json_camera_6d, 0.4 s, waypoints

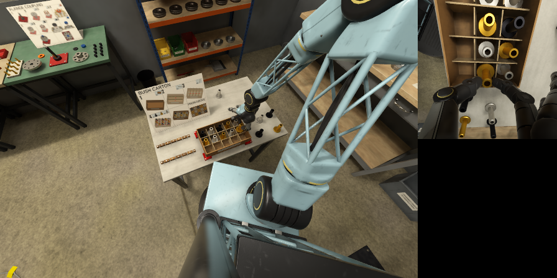R 212 -96 903, -2 38 93, -37 -86 34, 18, tips 0 -22 176, 30 126 155, 0 19 178, -30 126 156. Base. Head 13 65. Camera 887, 0 -43 -90
{"arm": {"position": [0.212, -0.096, 0.903], "rotation": [-0.929, 0.335, -0.159, -0.370, -0.864, 0.342], "gripper": 0.018, "thumb": [0.000, -0.022, 0.176], "index": [0.030, 0.126, 0.155], "middle": [0.000, 0.019, 0.178], "ring": [-0.030, 0.126, 0.156]}, "base": [0.000, 0.000, 0.000], "head": [0.222, 1.130]}

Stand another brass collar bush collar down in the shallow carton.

{"arm": {"position": [0.213, -0.084, 0.930], "rotation": [-0.928, 0.337, -0.158, -0.372, -0.864, 0.340], "gripper": 0.003, "thumb": [0.000, -0.011, 0.171], "index": [0.030, 0.125, 0.156], "middle": [0.000, 0.002, 0.171], "ring": [-0.030, 0.126, 0.156]}, "base": [0.000, 0.000, 0.000], "head": [0.221, 1.130]}
